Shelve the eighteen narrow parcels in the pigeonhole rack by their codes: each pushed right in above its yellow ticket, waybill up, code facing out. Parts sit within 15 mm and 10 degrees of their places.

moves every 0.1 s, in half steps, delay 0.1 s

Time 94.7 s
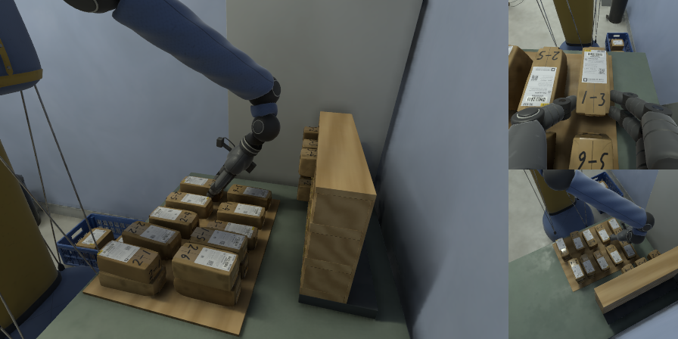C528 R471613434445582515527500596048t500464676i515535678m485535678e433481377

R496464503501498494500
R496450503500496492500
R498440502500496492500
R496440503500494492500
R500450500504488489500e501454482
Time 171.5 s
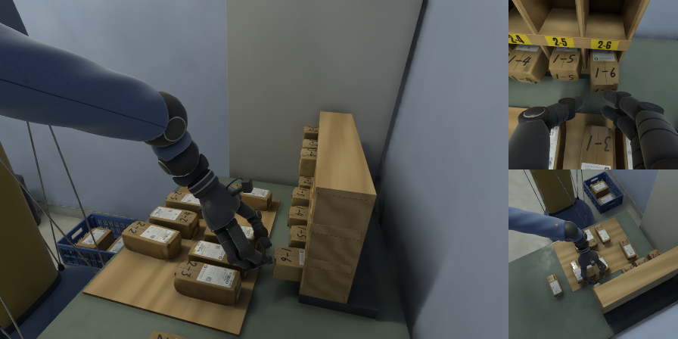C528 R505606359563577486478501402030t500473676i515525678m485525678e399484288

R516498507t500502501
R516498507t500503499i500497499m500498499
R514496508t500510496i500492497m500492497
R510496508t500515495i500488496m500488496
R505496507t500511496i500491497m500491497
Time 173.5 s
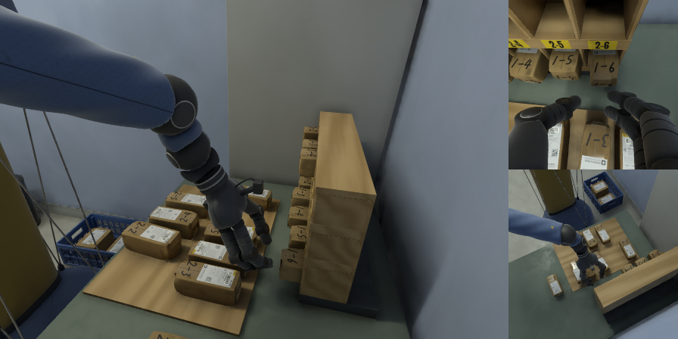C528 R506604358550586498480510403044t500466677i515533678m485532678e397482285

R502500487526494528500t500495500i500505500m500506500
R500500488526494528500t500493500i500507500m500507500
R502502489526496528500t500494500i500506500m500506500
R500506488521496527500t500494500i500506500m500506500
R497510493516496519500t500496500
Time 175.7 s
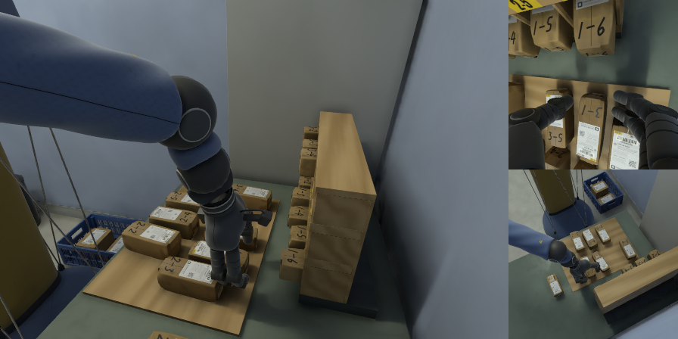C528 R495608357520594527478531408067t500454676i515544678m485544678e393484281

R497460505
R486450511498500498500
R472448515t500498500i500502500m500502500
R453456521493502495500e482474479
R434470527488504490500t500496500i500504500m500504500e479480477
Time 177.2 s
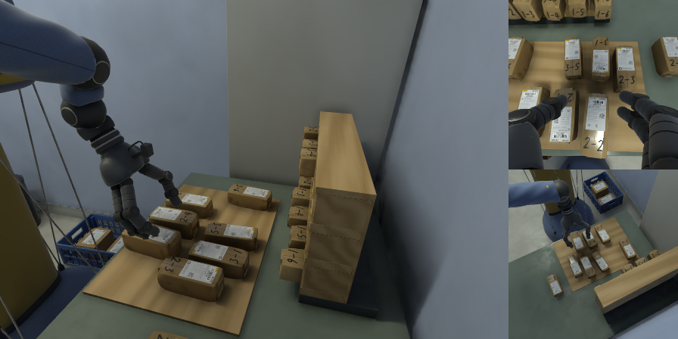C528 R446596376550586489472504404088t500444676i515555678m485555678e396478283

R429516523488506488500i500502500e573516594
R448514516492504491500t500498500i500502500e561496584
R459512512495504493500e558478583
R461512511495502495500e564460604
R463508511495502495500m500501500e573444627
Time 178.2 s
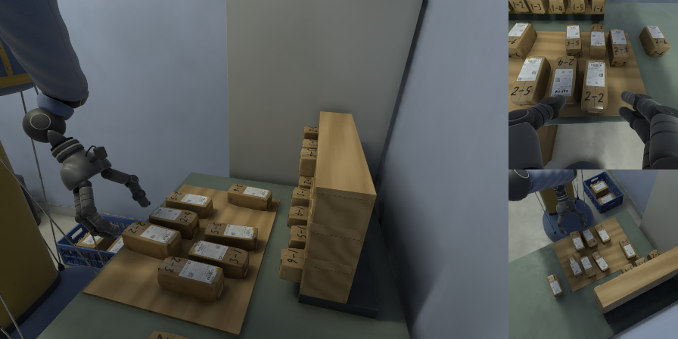C528 R424602382561577481469501405094t500441677i515557678m485558678e428468337

R498500500
R497500505t500501500i500499500m500499500
R496506509e502500510
R494516513i500500499m500500499e507500527
R495528515t500505500i500497500m500497500e512498544
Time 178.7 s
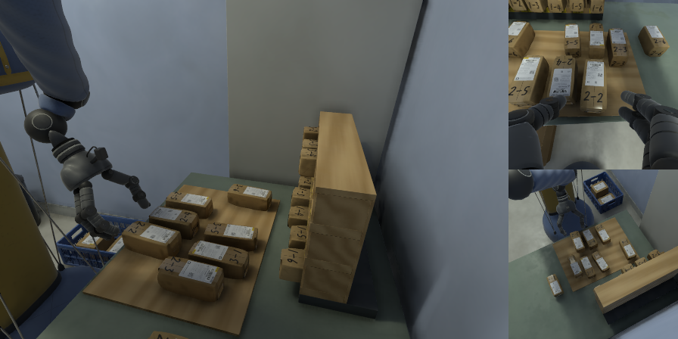C528 R424603382561577480468500405093t500442677i515557678m485557678e429467340

R494534513498502500500t500501500i500499500m500499500e513502550
R496534509t500505500i500495500m500495500e506512531
R497528505t500499500i500500501m500500501e500518500
R500526500i500501500m500501500e496518480
R506516501i500502500m500502500e494508471
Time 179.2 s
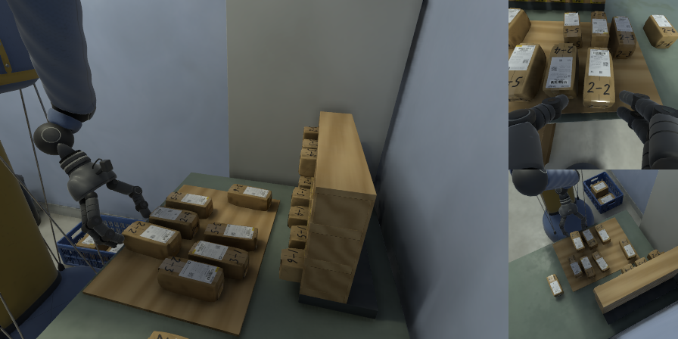C528 R424612384561577479467499405087t500445677i515554678m485555678e431470351

R513506502e492504457
R515502503e490506447
R514500501t500499500e489502451
R517496503
R513498504
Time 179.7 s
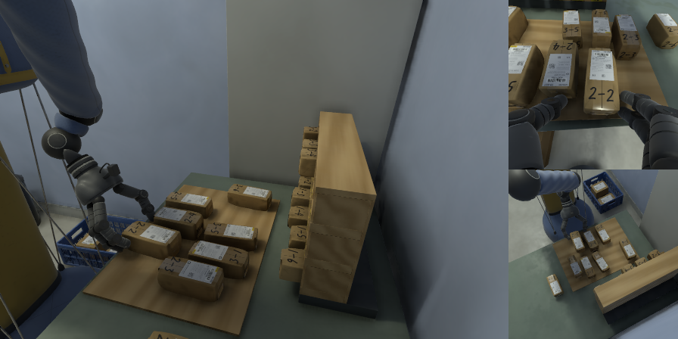C528 R428614384561577479467499405090t500443677i515556678m485556678e430472344

R509498502
R502496502
hold
hold
hold
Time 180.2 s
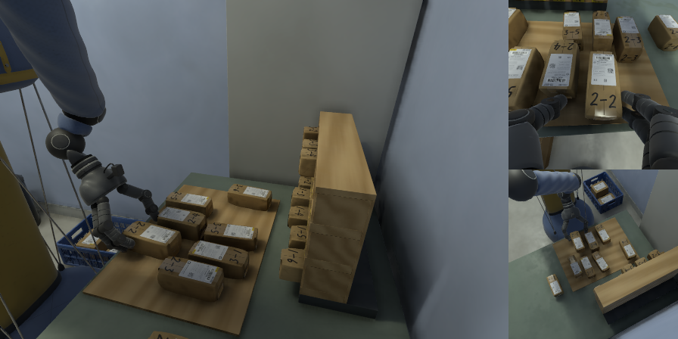C528 R430614384561577479468500405090t500443677i515556678m485556678e429471342

R492498501t500502500i500499500m500499500
R488498500t500507500i500495500m500495500
R485496495t500505500
R488496488t500508500i500492500m500492500
R493498485t500505500i500495500m500495500
R498498488t500505500i500495500m500495500
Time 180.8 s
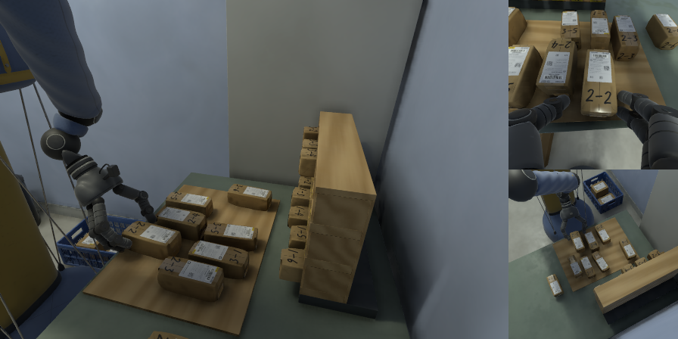C528 R428614382561577479468500405080t500449677i515551678m485551678e429472341

R499498494t500504500i500495500m500495500
Rt500504500i500497500m500497500
Rt500502500i500497500m500497500
R497496505t500506499i500495499m500495499
Rt500504500i500496500m500496500
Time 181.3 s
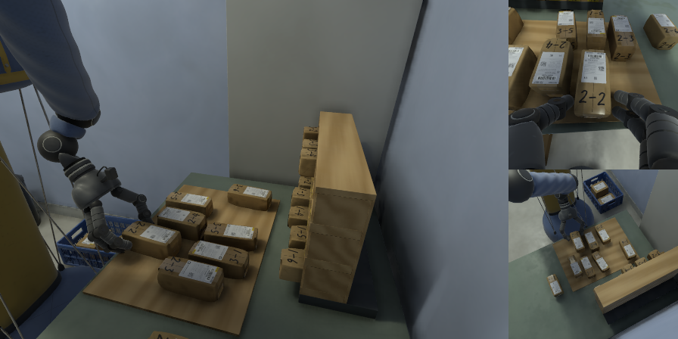C528 R428614380561577479468500405067t500455677i515545678m485545678e428471339

Rt500510500i500489500m500489500
Rt500502500i500498500m500498500
Rt500507498i500495499m500495499
Rt500512497i500492498m500492498
Rt500516496i500488498m500488498
hold
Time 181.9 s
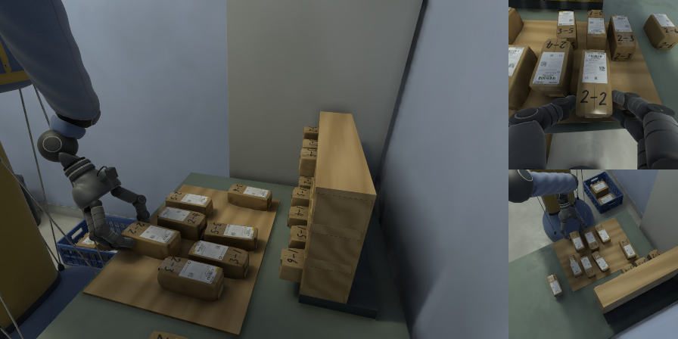C528 R428614380561577479468500405052t500463676i515538677m485538677e428471339

Rt500517496i500486497m500486497
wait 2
R496490503m500486497
R496480503
R498464502
R500452502
R500444502
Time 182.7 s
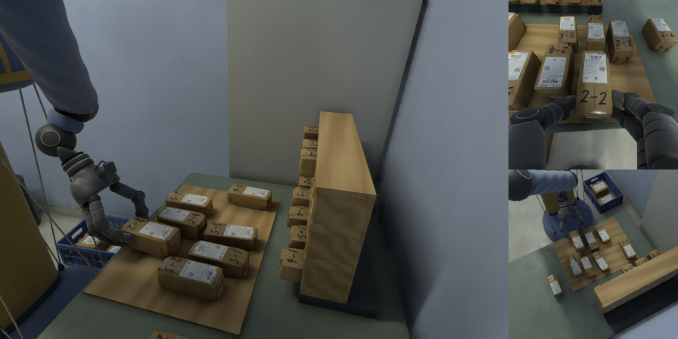C528 R428609380560577479468500405051t500463676i515537678m485537677e428469338

R501444504e499452492
R514448512e499452494
R529452523e497454493
R549460536e497456494
R565462543e495458493
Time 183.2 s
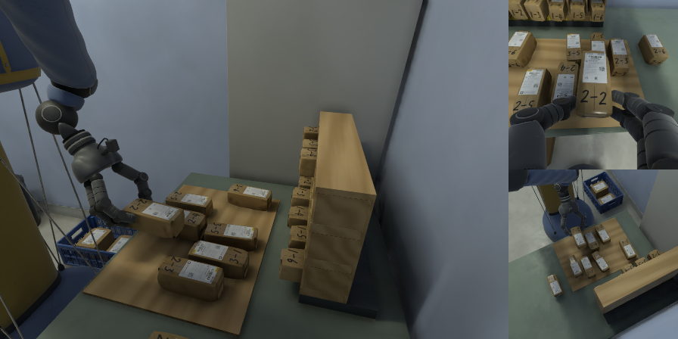C528 R432596383560577479468500405051t500463676i515537678m485537677e428456338

R570470550e495468495
R571470552e498472500
R571466552e498472502
R568470550e498480502
R568476548e498486500
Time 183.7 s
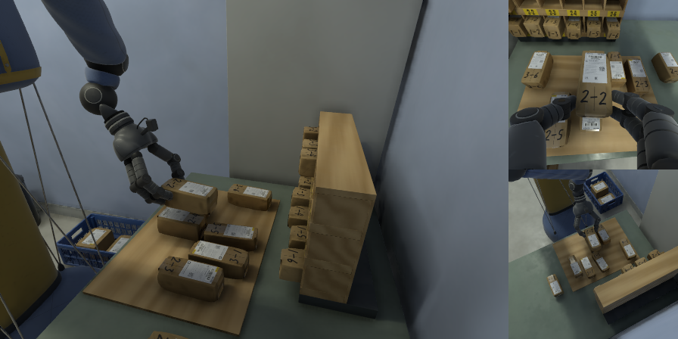C528 R451589395560577478467499406051t500463676i515537678m485537677e428447341

R570476546502496498500e498486500
R565484543502494498500
R562490537500494500500
R562490535500494500500e499514486
R560492536500492498500e496538468
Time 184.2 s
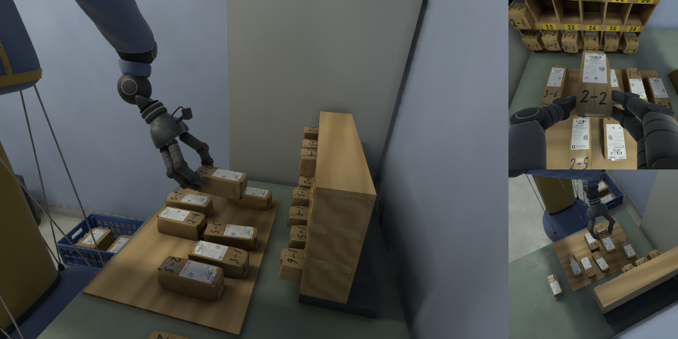C528 R469585405561577480470499405051t500463676i515537678m485537677e429444344

R561492533502492498500e496538470
R561494531502494498500
R561490533500494498500
R560492536500492500500
R560492536500492500500
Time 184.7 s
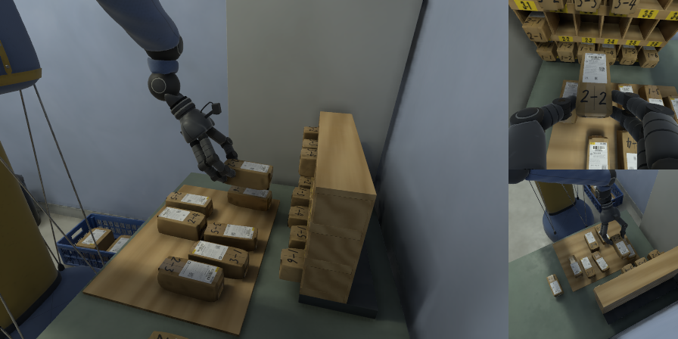C528 R486584414562577484476499403051t500463676i515537678m485537677e429449342

R559492534502492498500
R560492536502494498500
R559492534502494498500
R557492534500494500500
R553492531500494498500
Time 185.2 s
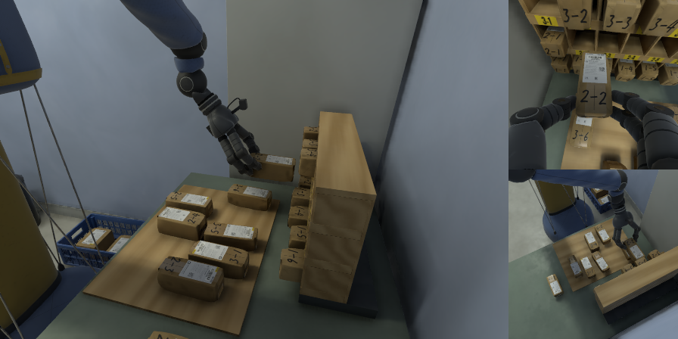C528 R502583422562577487481499402051t500463676i515537678m485537677e430450347

R539492525500494498500
R525492516
R512494508
hold
hold
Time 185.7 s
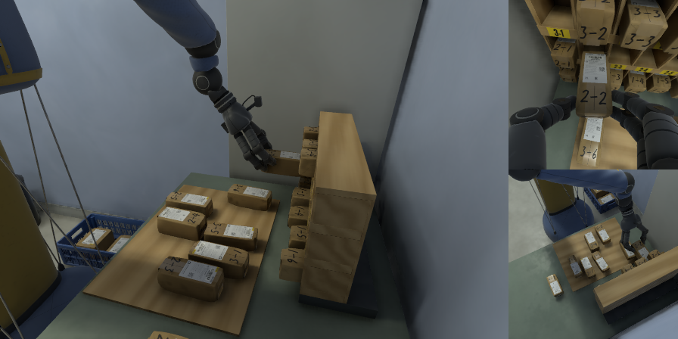C528 R510582427563577489484499401051t500463676i515537678m485537677e431451351

hold
R507496503501500496500
R518496501501500494500
R530498498500500492500e503506507
R540498499
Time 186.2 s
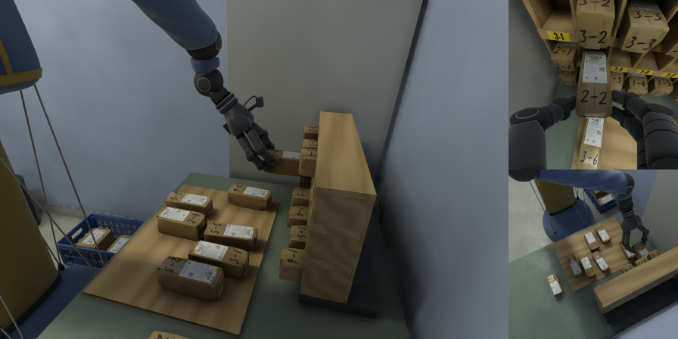C528 R513582427565575490484500401051t500463676i515537678m485537677e431451351

R546498497499500494500
R546500495
R544498496
R542498496
R536500497502500498500
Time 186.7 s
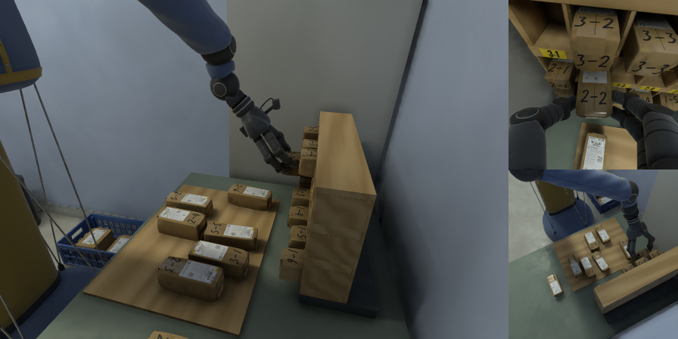C528 R525583425567574489484500401051t500463676i515537678m485537677e432453353

R530500496
R520498496
R512498500500500498500
R506500501
hold
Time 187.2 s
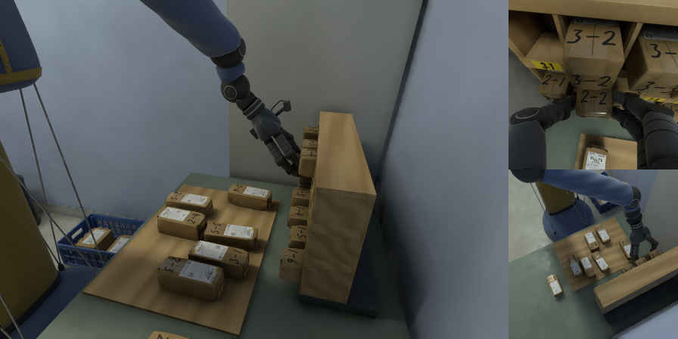C528 R532584424568573489484500401051t500463676i515537677m485537677e432454354

hold
hold
Rt500509498i500493499m500493499
R498498500t500501500i500500501m500499500
Rt500499500i500502500m500502500
Rt500498500i500503500m500503500
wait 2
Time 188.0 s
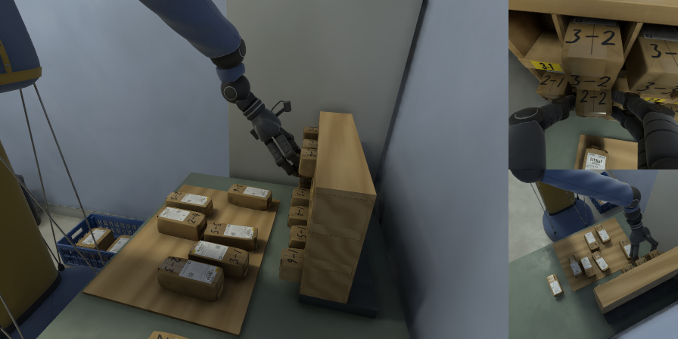C528 R532584424568573489484500401056t500461676i515539678m485539678e432455354

Ri500499500m500499500
Rt500499500i500499500m500499500
R493496503
R481496506
R465496509
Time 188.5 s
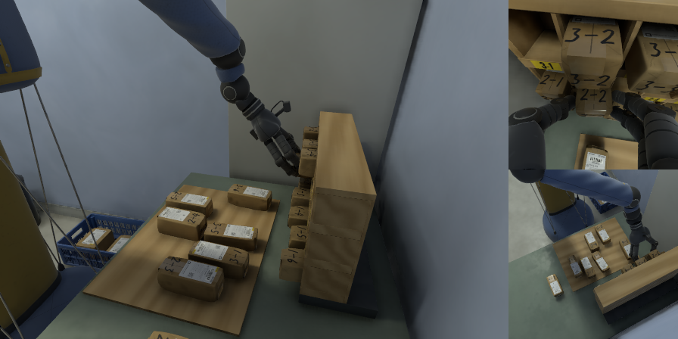C528 R531584424568573489484501401057t500460676i515539678m485540678e432455354

R451496511
R451498511t500499500
R459498508i500501500m500501500
R475500509t500500501i500500501m500500501
R488502512499502504500t500505500i500496500m500497500
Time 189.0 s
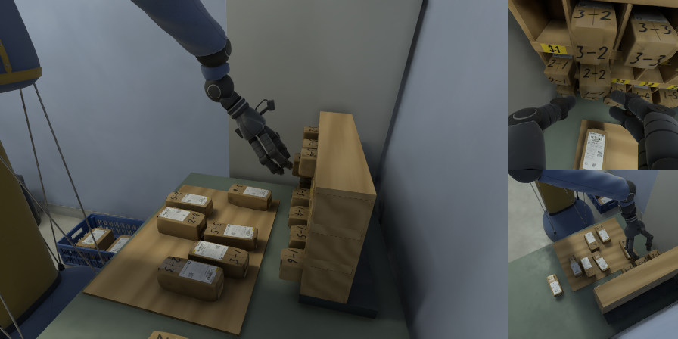C528 R520583425568573490484501401058t500459676i515540678m485540678e431453352

R499506518499506506500t500503500i500497500m500497500
R505508526501508506500t500510500i500489500m500489500
R505508526501506506500t500511500i500488500m500488500
R504506520501506506500t500511500i500488500m500488500
R500502512t500504500i500497500m500497500
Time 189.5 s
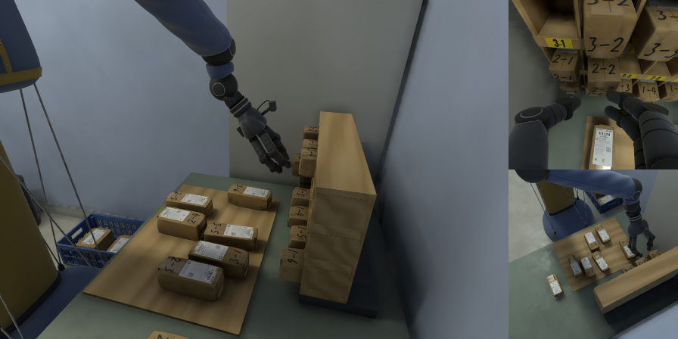C528 R521586430564576487479501402036t500470676i515529678m485529678e432456357

R503500506t500505499i500496499m500496499
R507498503t500503500i500497500m500497500
R511498504t500504500i500495500m500496500
R514498508t500503501m500496501
R516498509t500503499i500498499m500498499
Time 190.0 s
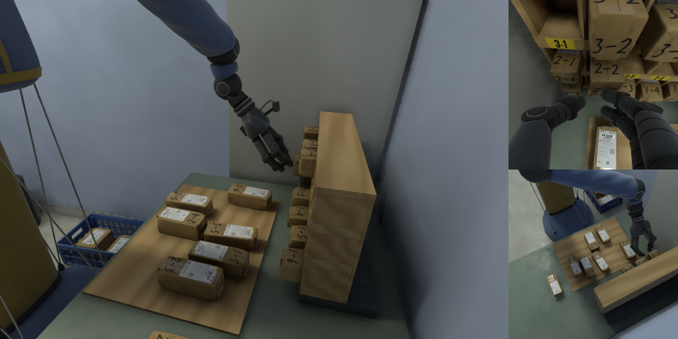C528 R523586431563577486478500402024t500476676i515523678m485523678e433458360

R514498508t500510497i500493498m500492498
R509496506t500516494i500488496m500488496
R505496503t500512496i500490497m500490497
Rt500492503i500504502m500504502
Ri500510504
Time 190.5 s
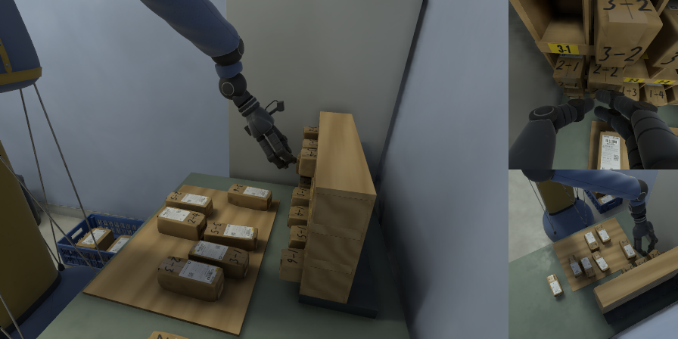C528 R526587432563577486478500402000t500491672i515513675m485513675e433459362

Rt500489504i500512505
Ri500511504
R502498502i500509503
Ri500507503
R496498501t500499500i500508503m500501500
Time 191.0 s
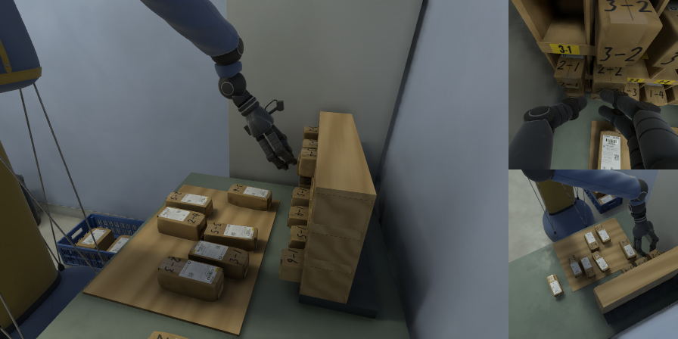C528 R526586433563577486478500402019t500479676i515520678m485520678e433458362

R486496499
R467496498t500497500i500508502m500502500
R445494500t500498500i500500499m500502500
R431496491t500497500i500498498m500503500
R428500473i500496498m500503500e496490466
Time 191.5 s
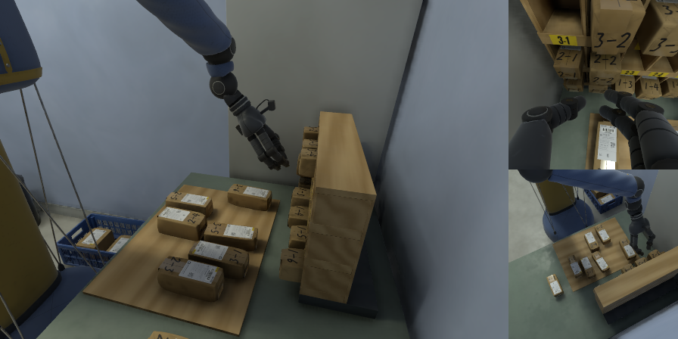C528 R518586432563576487478501402026t500476676i515527680m485522678e433457359

R432506452t500496500i500500499m500504500
R435510437498502500500t500497500
R439512426t500496500i500503500m500504500
R441514426
R441514424t500497500i500504500m500504500
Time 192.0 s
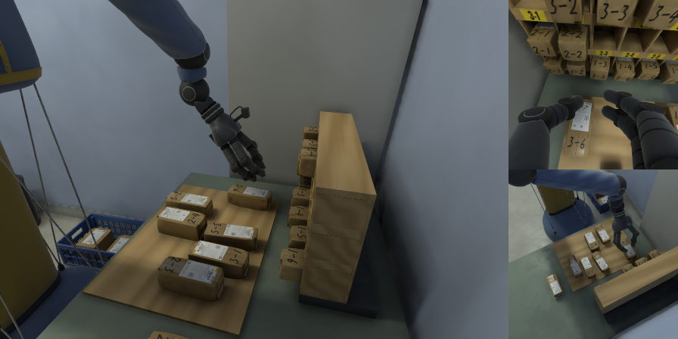C528 R501588417563576486478500403033t500471677i515527678m485527678e430454346

R439514424500502500500
R439512426t500496500i500504500m500504500e472516418
R439514424t500497500e467524411
R441514426498500498500t500496500i500503500m500503500e463532409
R441512426e457542398
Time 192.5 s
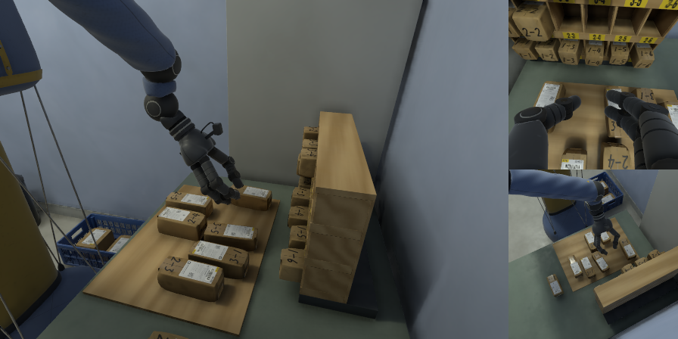C528 R486592396563576485477501403042t500467677i515532678m485532678e424456325

R439514426t500497500i500504500m500503500e446548394
R439516424500502500500m500503500
R441514426t500496500i500504500m500504500
R441514426500502498500
R441514426t500496500i500503500m500504500
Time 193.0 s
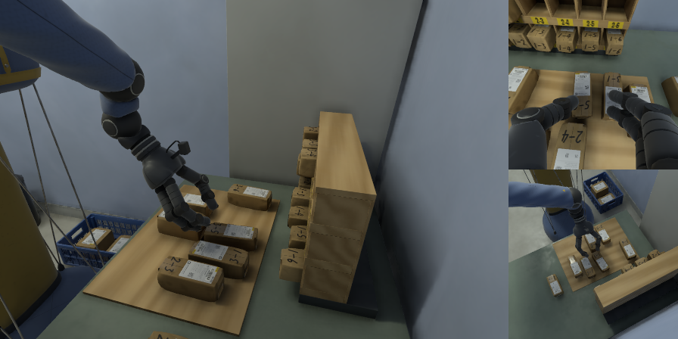C528 R471596376564575485476500403051t500462677i515536679m485536678e411464301

R441514424
R443512425t500497500i500504500m500504500e427508412
R444510431e408532401
R451510444500500498500t500497500e403548404
R464506458t500498500e412548423
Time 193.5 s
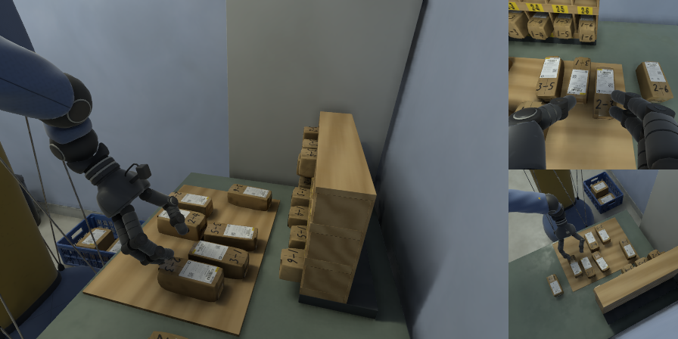C528 R457600359564575484476500403059t500459677i515540679m485540678e394467280

R479502477m500501500e440532452
R491502494500500500500e469518475
hold
hold
hold
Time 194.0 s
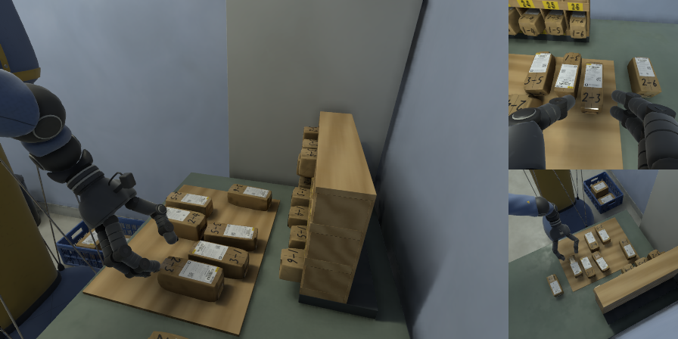C528 R453601352565574484476500403061t500457676i515541679m485541678e382474269

R500506502e491512494
R504520501t500501500m500499500e489526494
R508532500500502500500e496530501
R513538502
R513536502
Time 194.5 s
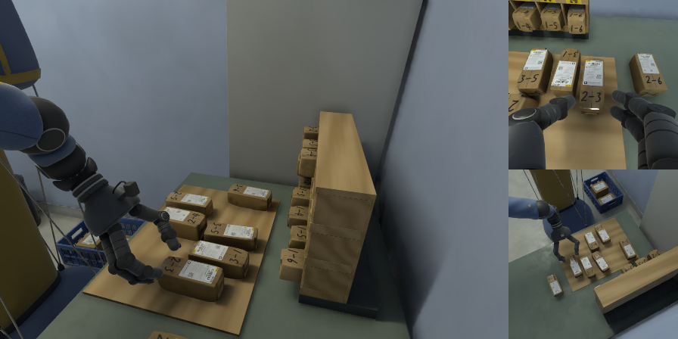C528 R454607352565574483475500403061t500458677i515541678m485541678e381478269

R511528502e492526500
R507520503e482530493
R502514502e480528492
Re487514494
hold
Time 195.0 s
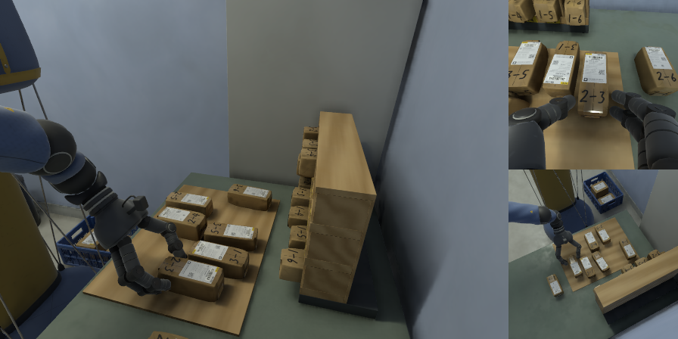C528 R457614352564575483474500403060t500458677i515541678m485541678e380485270

R498498502
Rt500504500i500495500m500495500
Rt500512500i500488500m500488500
Rt500504499i500496499m500497499
Rt500502500i500497500m500498500
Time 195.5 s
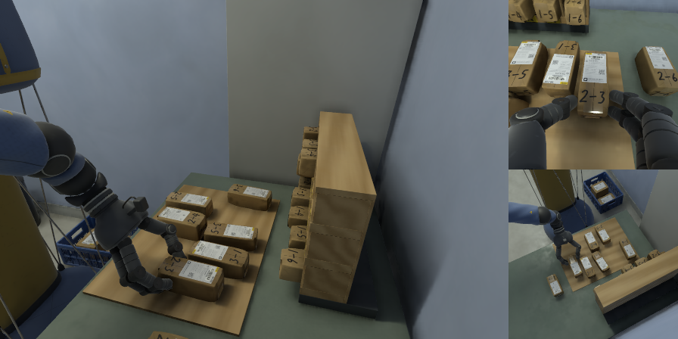C528 R457614352565574483475500403048t500464677i515535679m485534678e379486269

R498496502t500505499i500496499m500496499
Rt500513497i500490498m500490498
Rt500519495i500485496m500485496
Ri500485496
hold
Rm500486497
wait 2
R498488502
R498478502
R498462500
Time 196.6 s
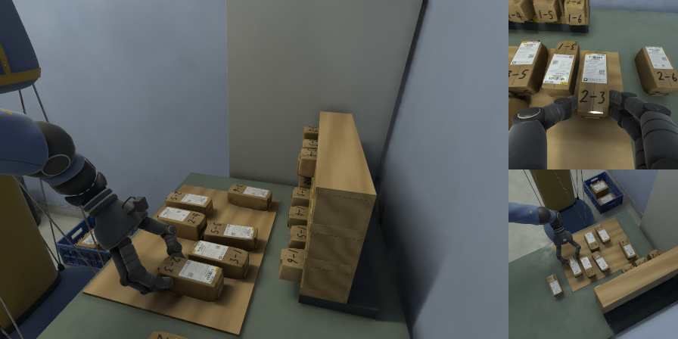C528 R457613352565574483475500403045t500465676i515533678m485533678e379486269

R498452500
R499442504
R503440507
R512446520
R525450538
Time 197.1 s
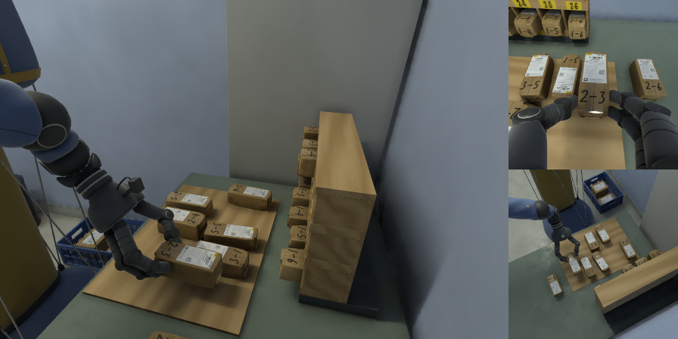C528 R457602352565574484475501403045t500465676i515533678m485533678e377481267

R539458558
R548462572e573496566
R550466580e579496577
R552466582e576496577
R551468578e567496573
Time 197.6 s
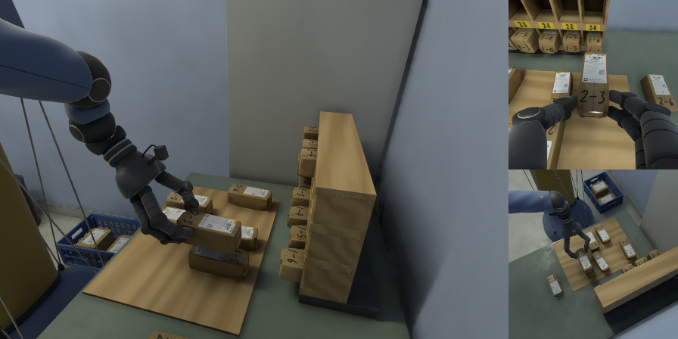C528 R467592366565575484475501403045t500465676i515533678m485533678e392479279

R551470574e560494568
R549476566498498498500
R550484562498496498500
R551488557500494498500
R551490554500494498500
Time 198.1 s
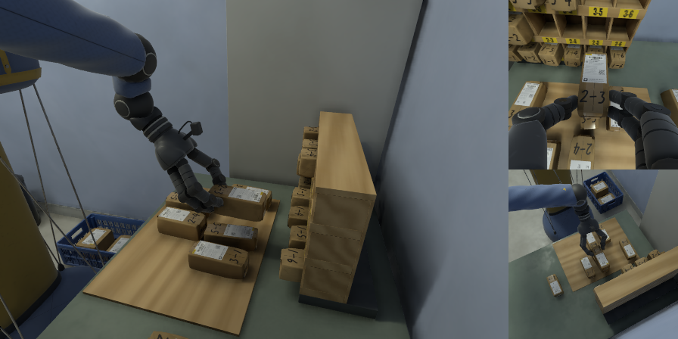C528 R480586383565574484476500403045t500465676i515533678m485533678e407478297

R550490552500494498500
R551490554499494496500
R551490554499494496500
R549490556502494498500
R549490554502494498500
